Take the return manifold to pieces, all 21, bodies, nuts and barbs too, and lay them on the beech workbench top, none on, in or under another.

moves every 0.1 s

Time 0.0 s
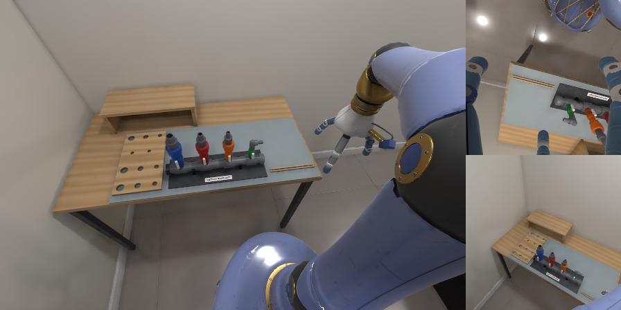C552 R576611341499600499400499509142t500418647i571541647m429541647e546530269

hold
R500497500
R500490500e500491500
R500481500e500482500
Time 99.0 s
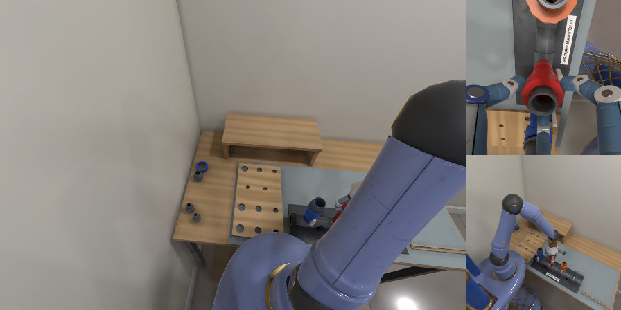C552 R601663319500600500448500414049t500466647i528516646m473515646e560537289

Rt500529487i467481480m532482481
Ri469481481m530482482
Ri469480482
hold
Ri470480482
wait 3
R500498499
hold
Ri470479482m529482483
hold
hold
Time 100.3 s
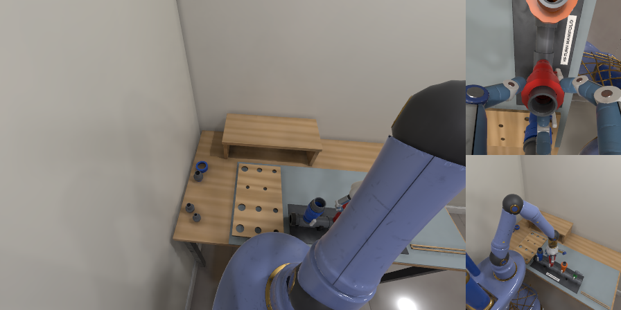C552 R601663319500600500448500414046t500468646i526516645m475515645e560537289

R500498499500478500500
R500498499500455500500
R500498499500444500500i471478482
R499498500499442500500
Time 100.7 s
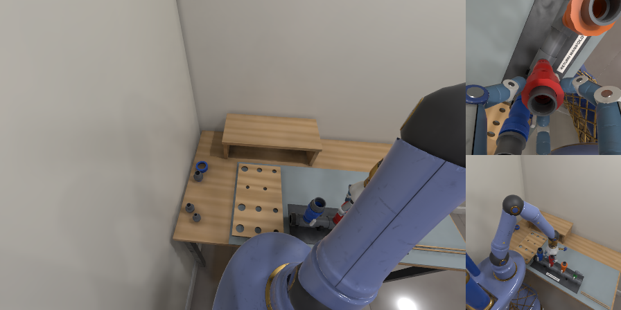C552 R601663319500600500487500401046t500468646i526516645m474514645e562537287

R499498500499443500500
R499498500500443500500e509498489
R499498500500443500500
R499498500500443500500
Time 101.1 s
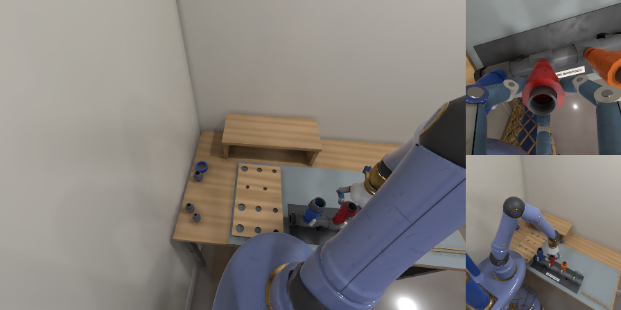C552 R601663319500600500571500430046t500468646i527516646m475515645e565536284

R499498500500442500500
R498498500500443500500i470477481m528481483
R498498500499443500500
R498498500499443500500
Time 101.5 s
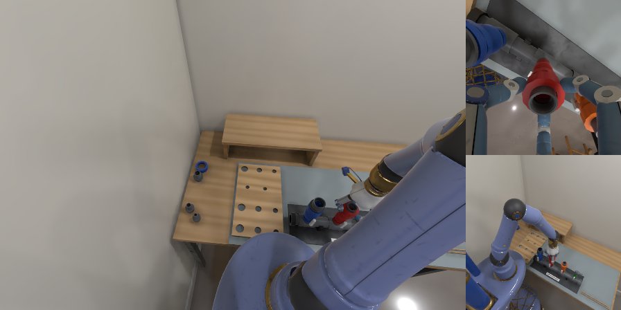C552 R602663319500600500600500505046t500468645i527516646m475515645e568536281

R497498500499443500500
R497498500500443500500
R497498499500443500500
R497498499499443500500e508500490
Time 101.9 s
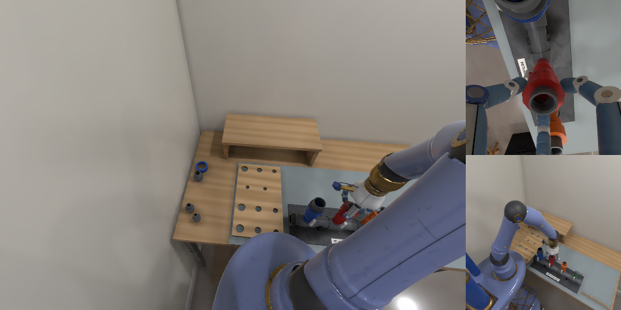C552 R602663319500600501564499577046t500469645i526517646m475515646e570536278

R497498499499443500500
R497498499499443500500
R497498498499443500500
R497498498499443500500i472475481
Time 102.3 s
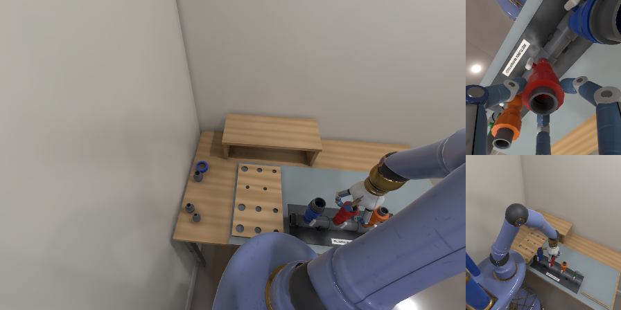C552 R602663319500600500486500599046t500468645i526517645m474515646e574537275

R498498498500444500500
R498498498500443500500
R498498498499443499500e510503488
R498498498499443499500
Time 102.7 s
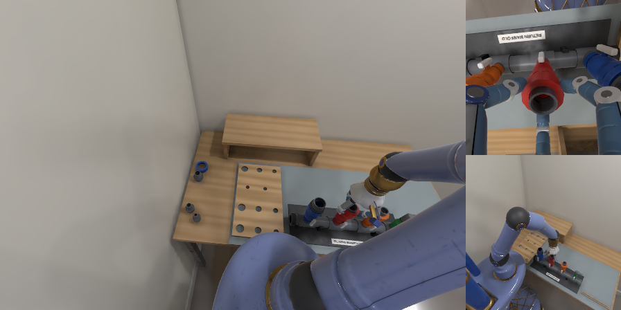C552 R601662319500600500418500557046t500468646i526517645m474514646e578538271

R499498498499443500500
R499498498499443500500
R499498498500443500500t500527488i473475481m529483483
R500498498500443500500
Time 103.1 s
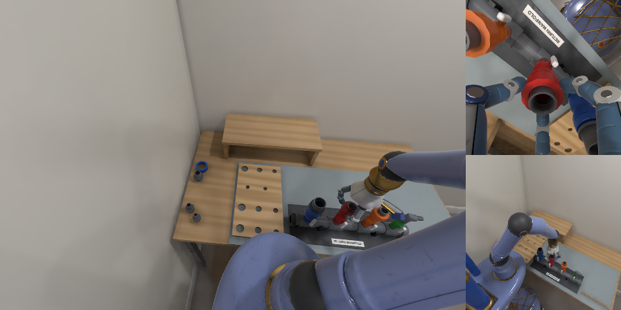C552 R601662319500600500402500479046t500468646i526516645m474514646e584540266

R500498499500443499500
R500498499500443499500
R500499499500444500500e519511484
R500500500499448500500i472476481m527483484e527518479
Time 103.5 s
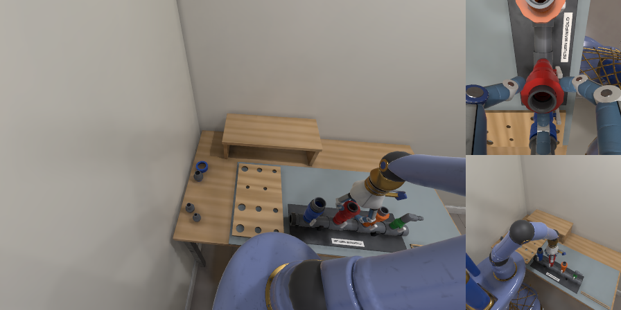C552 R601662319500600500450500414045t500467646i527515645m475514645e590544260

R500499500500466499500e523517481
R500498500
hold
Ri472476481m526483485
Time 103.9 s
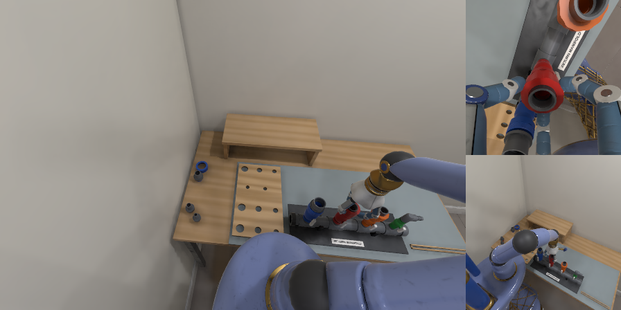C552 R601661319501600500478500403045t500467646i527515645m475514645e596548255

hold
R500499500
hold
R500497500e504504496
R500495500e505505493
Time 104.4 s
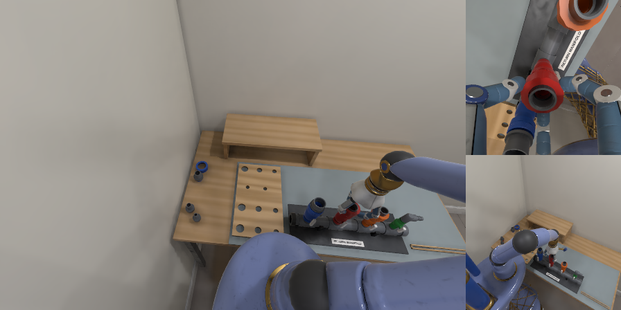C552 R601661319501600500477500403045t500467646i527515645m475514645e597548255

R500491500e503503491
R500487500m525483486e501501490
R500483500e502503488
R500482500e503505487
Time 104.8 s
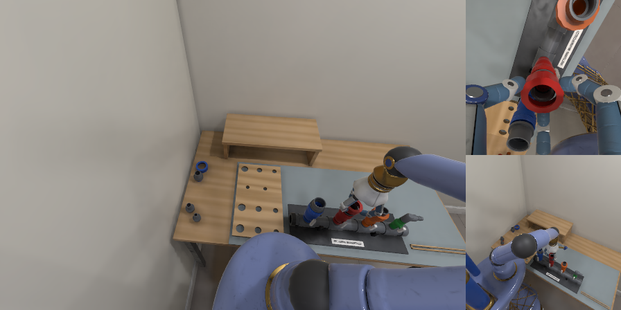C552 R601657319501600500477500403046t500467646i527515645m475514645e597549250

R500484500e503505488
R500487500e503504491
R500492500
hold
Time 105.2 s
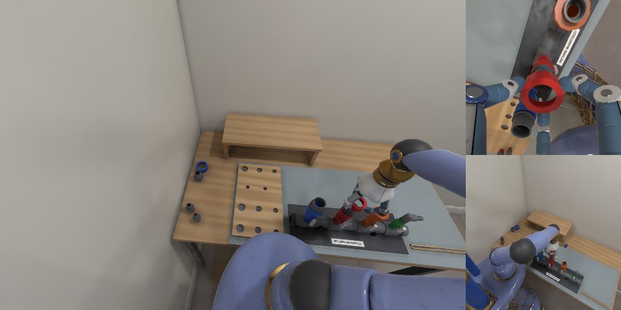C552 R601650319501600500477501403046t500467646i527515645m475514645e598551246

hold
Rm524483486
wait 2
R500501501
hold
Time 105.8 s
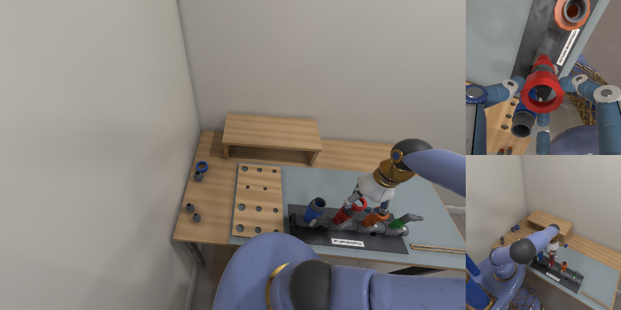C552 R601650319500600500477500403046t500467646i527515645m475514645e598551247

hold
Rm523483487
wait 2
R497486501e498499495
R492472502500501500500e498500489
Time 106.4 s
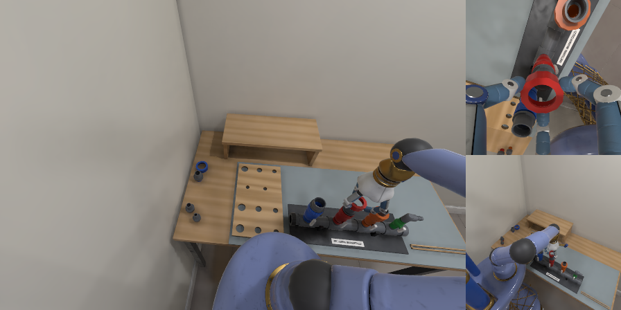C552 R601649319501600500477500403046t500467646i527515645m475514645e598551246

R477469504500504500500e492495495
R461477508500506501500e485487505
R449492512500507501500
R445506513500508501500
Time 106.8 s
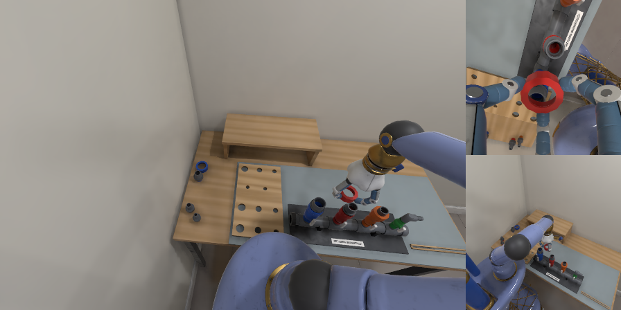C552 R587640322501600501470501405046t500467646i527515645m475514645e593546247

R445516512500508501500
R446519512500508501500
R446520512500508501500i472476480m522483487e475486540
R446520511500508501500e471487541
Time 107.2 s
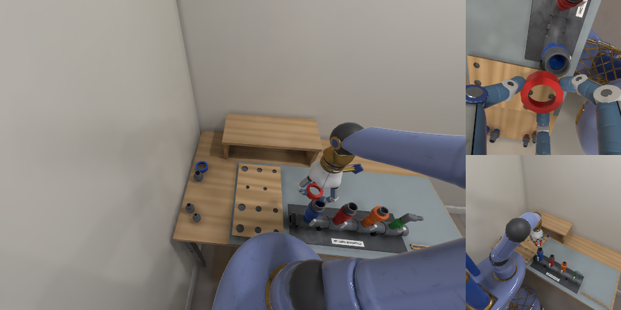C552 R567646327501600500460500408046t500467646i527515645m475514645e584540262

R446520511500508501500e474492541
R446520512501508502500
R446520512501509502500
R446520511501509501500
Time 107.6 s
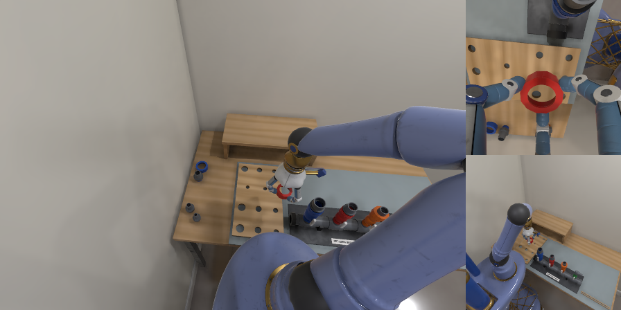C552 R543655332501600500448500414046t500466646i527514645m475513645e574538281

R446520511500508501500
R446521512500508501500
R447520512500508501500m521483488
R447520511501508501500
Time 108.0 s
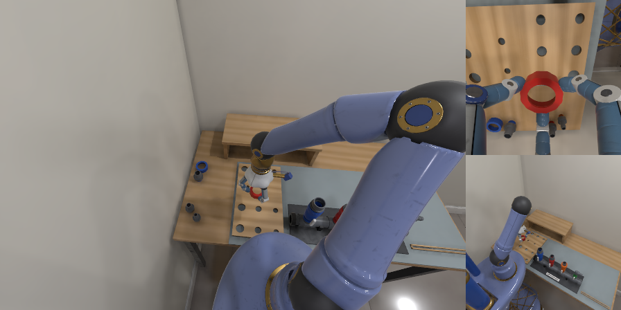C552 R521664337501600499438500421046t500466646i527514645m475513645e564544300

R447521510501508501500
R449523510501507501500
R452529510501507501500
R457535510501507500500i473475481e465530534
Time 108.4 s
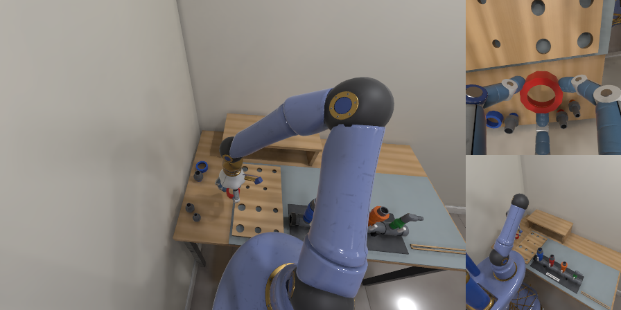C552 R500675341500600499430500428046t500466646i526514645m475513645e549553316

R465542508501505500500e467534532
R473548506501504501500e467535527
R483549503501503501500
R491545502
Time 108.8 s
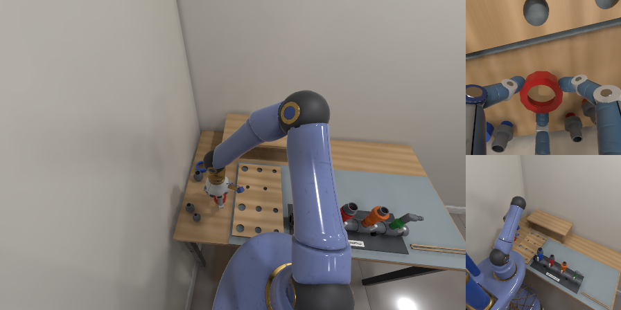C552 R488694344501600499426500433046t500466646i526514645m475513645e535567328

R497535501
R499525501
R500513500i474475481m521484489
hold
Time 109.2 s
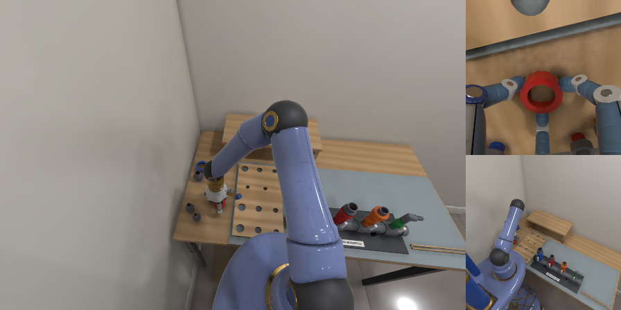C552 R487705344501600500426500433046t500466646i526514645m475513645e530575331

R501500500
hold
Rt500522492i477484488m516488493
Rt500508498i493493497m506496498
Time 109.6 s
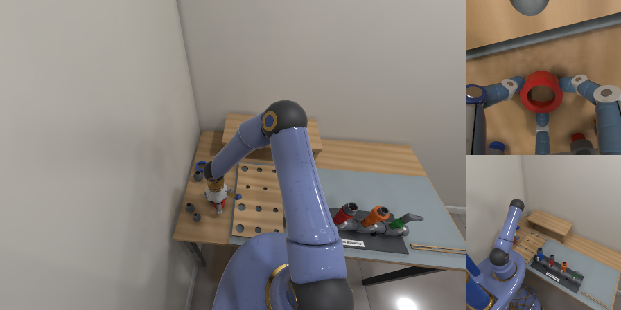C552 R487705344500600500426501433046t500466646i526514645m474513645e530575331

Rt500499500i501500500m499500500
Rt500498500
Rt500498500i502500500m499501500
Rt500498500i502500500m499501500
Rt500498500i503501500m498501500
Rt500498500
Rt500499500i503501500m496502500
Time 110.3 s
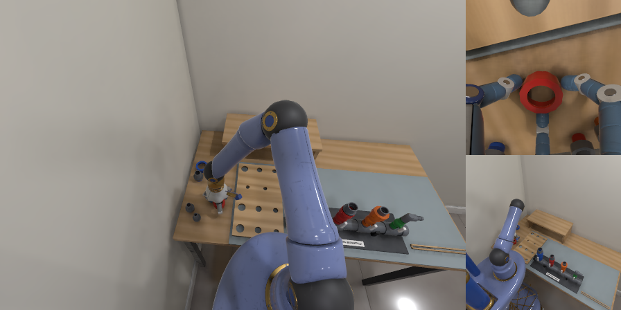C552 R487705344500600500426501433054t500461646i530516645m471515646e530575331

Rt500500501i503502501m496503501
Ri502502501m496503501
Ri502502501m497503501
hold
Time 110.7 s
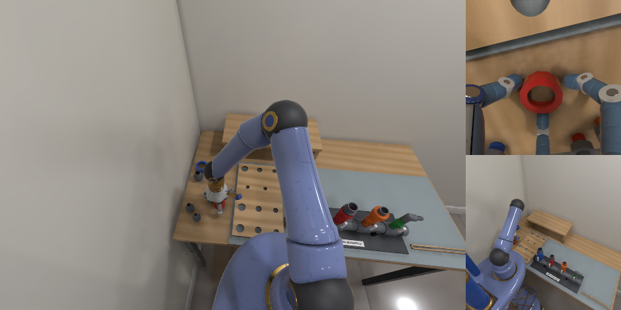C552 R487705344500600500426501433060t500461647i533518646m467518647e530575331

hold
R500486500
R500471500i500501500
R500456500500501500500
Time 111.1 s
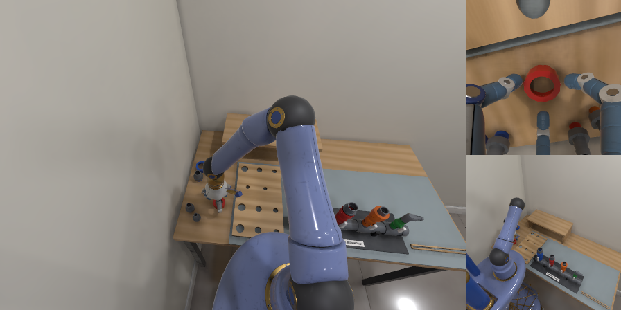C552 R487697344500600501425501433061t500461647i533519646m466519647e532571329

R502448500499502500500
R507444498499508500500
R514444497499517500500
R524449495499530500500
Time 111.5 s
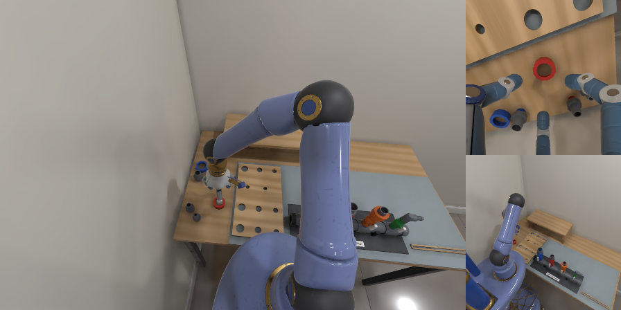C552 R491674343500600501415500447061t500461647i533519646m466519647e540556319

R533456494499541500500
R538467493499548500500e517469461
R540476492499551500500e513474464
R542484492499553501500
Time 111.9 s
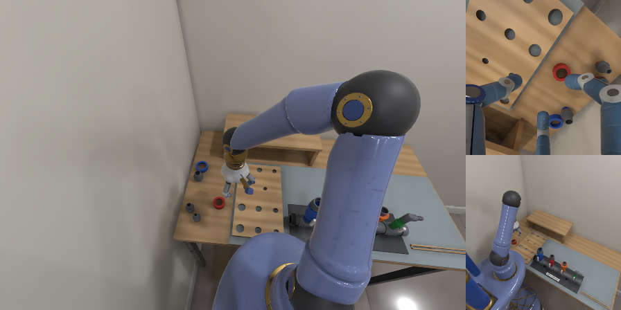C552 R504662341500600501400500504061t500461647i533520646m466519647e547542302

R543488492499554501500
R543490493499554500500
R543491493499553500500
R542492492499552500500
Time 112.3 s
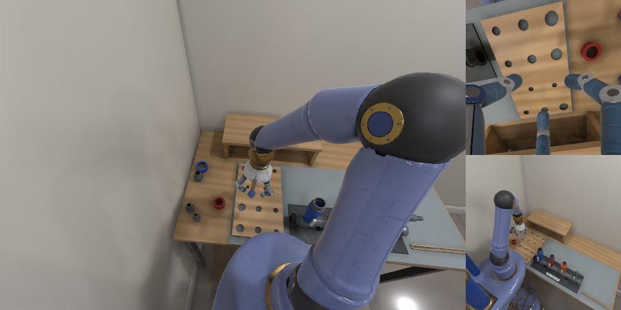C552 R522658338500600501431499573061t500461647i533520646m466519647e548535289

R543492492499552500500
R542491492500551500500
R542491492500552499500
R541491492499552499500
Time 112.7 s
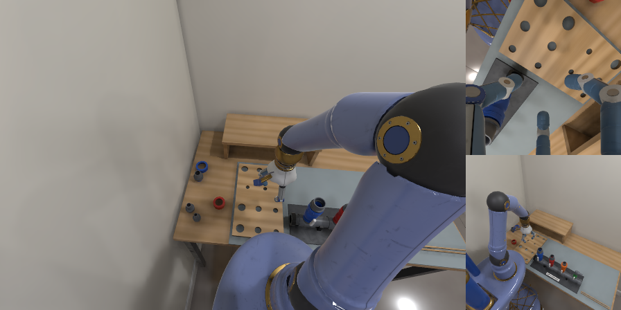C552 R541654334500600501510499599061t500461647i533520646m466519647e548532280

R542492492499552500500
R543492492500552500500
R542491492500552500500
R541491492500552499500
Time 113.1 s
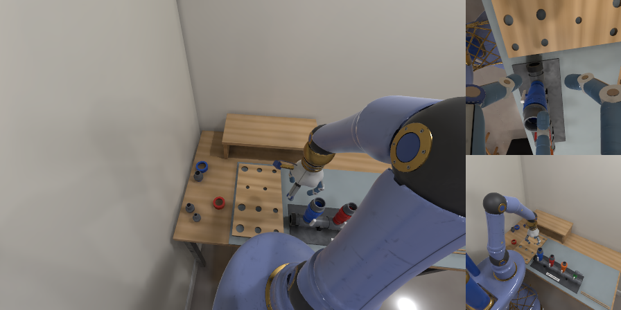C552 R557651331499600500569500572061t500461647i533520646m466519647e548531274

R542491492500552499500
R542492492500552500500
R542491492500552500500
R542491492500552499500
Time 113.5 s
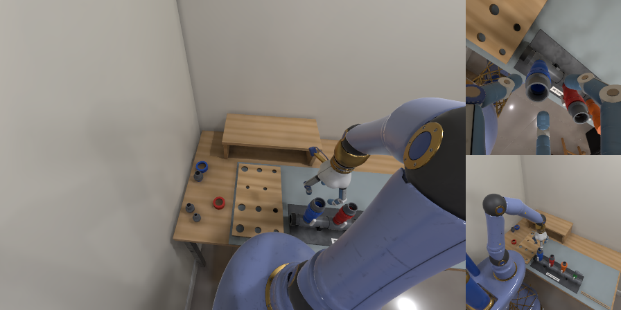C552 R576647327499600500600501495061t500461647i533520646m466519647e550530272

R541492492500551499500
R542492491500552499500
R541491492500552500500
R541491492500552500500
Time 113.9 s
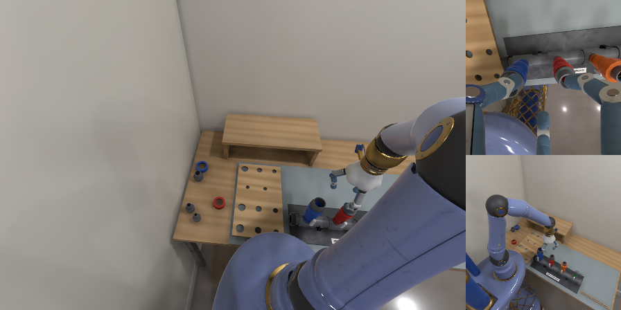C552 R593643324499600501569501427061t500461647i533520646m466519647e554531272

R541492492500553500500
R542492492500553499500
R542492492500552499500e515504505
R541494492500552500500
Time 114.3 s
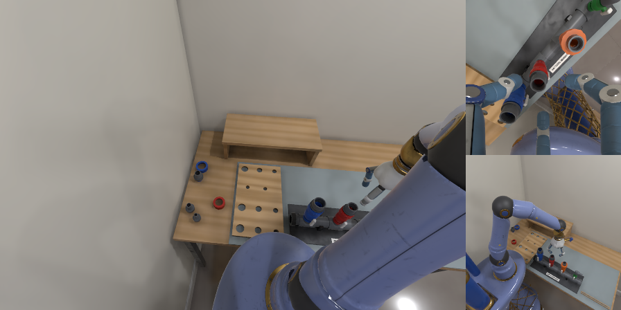C552 R611640320500600501499501400061t500461647i533520646m466519647e559532275

R541500492500551500500
R538513492500549499500
R535527493500544499500
R523535496500529499500
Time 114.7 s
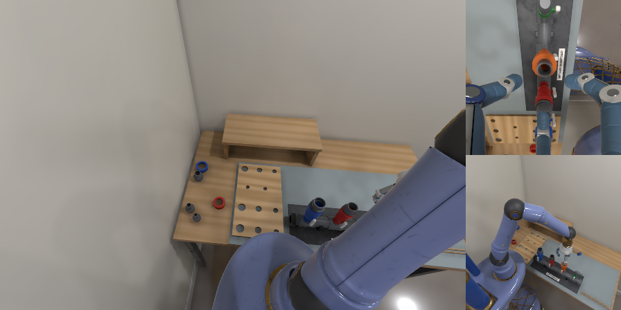C552 R625645318499600500442500418061t500461647i533520646m466519647e568537282

R511534498500514499500
R502522499500504499500
hold
hold
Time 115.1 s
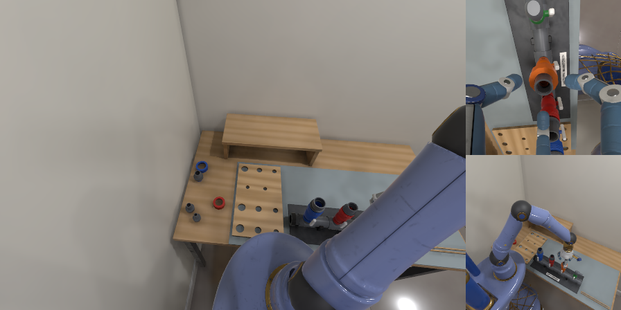C552 R628655317500600500432500427061t500461647i533520646m466519647e573540286

hold
R500511500
R500522499
R500526498
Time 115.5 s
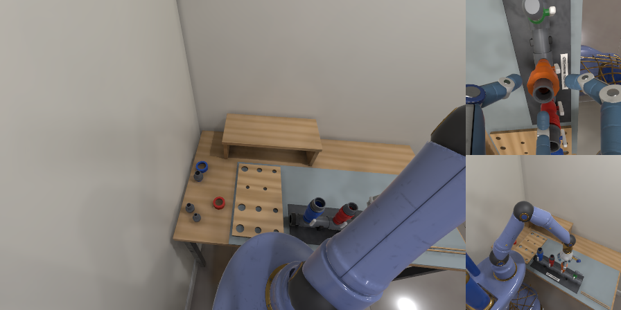C552 R628659317500600500432500426061t500461647i533520646m466519647e575541288

R499523499
R499514500
R500506500
hold
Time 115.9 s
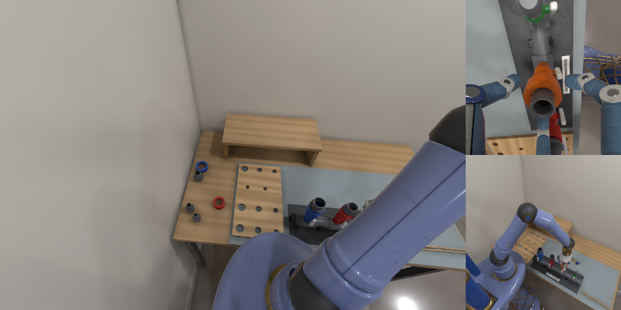C552 R627666317500600500432500426061t500461647i533520646m466519647e577544291

Rt500504500i498499500m503499500
R500499500t500509500i493496500m508496500
Rt500513500i490494500m511494500
Rt500506500i490494500m509494500
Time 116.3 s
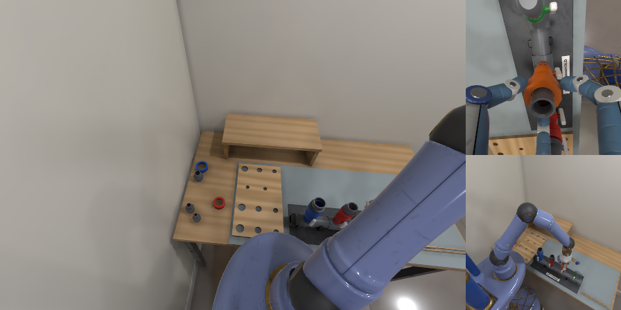C552 R628665317500600500432500426045t500469648i527516647m474515647e577544290

Rt500500499i496497500m505497500
Rt500508497i494496498m506496497
Rt500520492i481489491m520489490
Rt500530487i469483482m531483481
Rt500532485i466480478m534481478
